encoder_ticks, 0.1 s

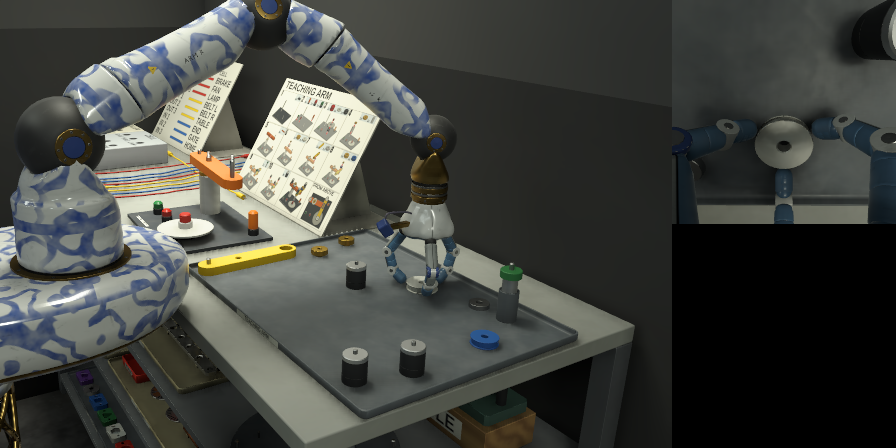R joints -8 57 -28 79 30 51 -93, 607 -85 14, 0 0 -100, 42 91 0, 57, tips 0 -36 139, 32 18 139, -32 18 139. Torso joints 589. Base. Camera -82 -987 499, 47 82 -32, 87 -49 3
1955,2699,1730,2951,2395,2629,987,57,0,-36,139,32,18,139,-32,18,139,589,0,0,2048

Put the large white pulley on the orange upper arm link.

1956,2702,1733,2951,2396,2624,986,49,0,-32,135,27,16,134,-27,15,133,589,0,0,2048
